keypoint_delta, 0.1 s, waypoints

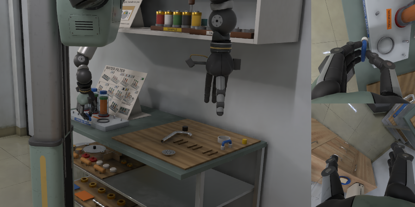R 183 251 1058, 0 100 0, 5 0 100, 126, tips 0 -75 145, 23 74 147, 0 74 147, -23 74 147. L -343 530 1911, 0 94 35, 84 -19 51, 6, tips 0 13 145, 23 -11 146, 0 -11 147, -23 -10 147. Base. Camera 614, 1 23 97, 100 -2 0

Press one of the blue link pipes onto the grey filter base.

R501501499i500500500m500500500r500500500 L433484596508512459523509460t500480491i500511495m500512495r500511496 B500500500
